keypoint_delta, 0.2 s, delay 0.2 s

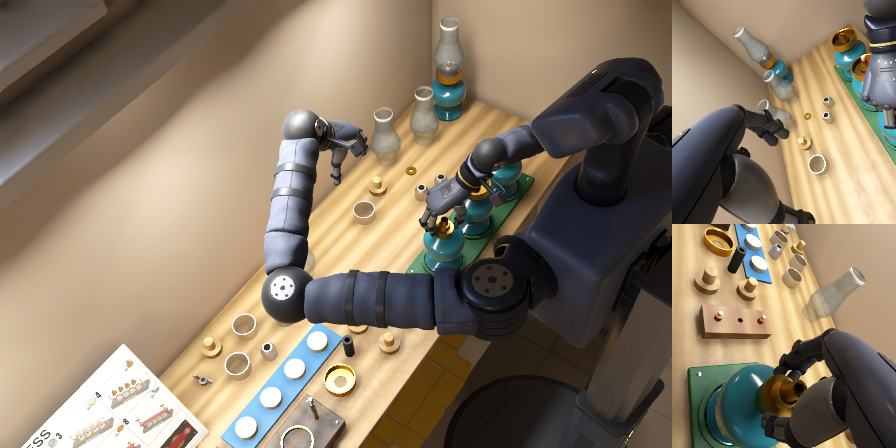R 109 1323 971, 0 100 -1, -97 0 -25, 37, tips 16 21 124, 23 72 125, 6 73 125, -10 42 56, -22 42 51. L -95 1086 979, 0 100 0, -51 0 -86, 80, tips 15 1 124, 24 -93 125, 7 -94 125, -10 -41 66, -21 -39 60. Base. Camera 1479, -9 79 60, 99 11 0

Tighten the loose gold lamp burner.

R499503502481500466520500539t500516496i499492499m500491498r500502499l501499500 L499501501503499504498499496t500499500i500500500m500500500r500500500l500500500 B500500500
